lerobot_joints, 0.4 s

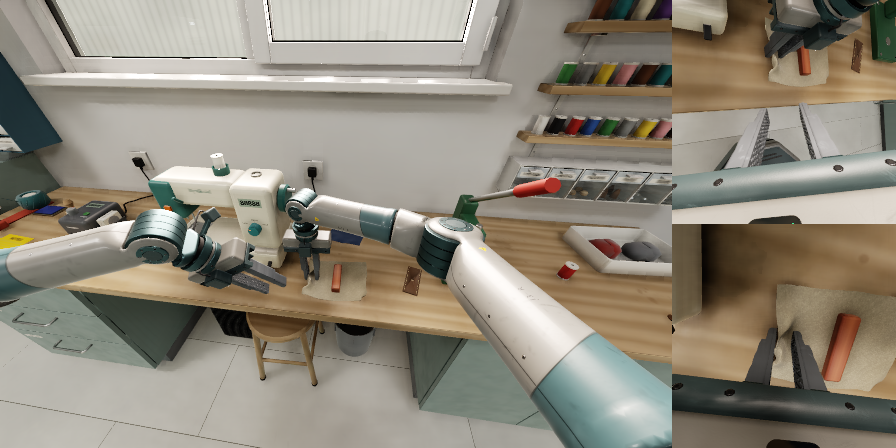R joints 79 -6 -88 67 -102 90 -109, 619 144 13, 0 -2 -100, 3 -100 2, 22. L joints 65 69 -65 140 77 -63 80, 478 204 134, 33 -49 -81, 5 -84 53, 44. Torso joints 629. Base. Camera 140 12 589, 79 9 -61, 11 -99 0
{"right_j1.pos": 79.1, "right_j2.pos": -5.8, "right_j3.pos": -87.6, "right_j4.pos": 67.1, "right_j5.pos": -102.0, "right_j6.pos": 90.1, "right_j7.pos": -109.0, "right_grip.pos": 17, "left_j1.pos": 65.5, "left_j2.pos": 68.8, "left_j3.pos": -65.0, "left_j4.pos": 140.3, "left_j5.pos": 76.8, "left_j6.pos": -62.9, "left_j7.pos": 79.7, "left_grip.pos": 34, "t1.pos": 629.5, "forward.pos": 0.0, "left.pos": 0.0, "turn_left.pos": 0.0}

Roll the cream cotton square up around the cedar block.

{"right_j1.pos": 78.7, "right_j2.pos": -3.6, "right_j3.pos": -87.8, "right_j4.pos": 69.6, "right_j5.pos": -102.1, "right_j6.pos": 89.6, "right_j7.pos": -108.7, "right_grip.pos": 4, "left_j1.pos": 65.5, "left_j2.pos": 68.7, "left_j3.pos": -65.0, "left_j4.pos": 140.3, "left_j5.pos": 77.0, "left_j6.pos": -63.0, "left_j7.pos": 79.6, "left_grip.pos": 34, "t1.pos": 628.9, "forward.pos": 0.0, "left.pos": 0.0, "turn_left.pos": 0.0}
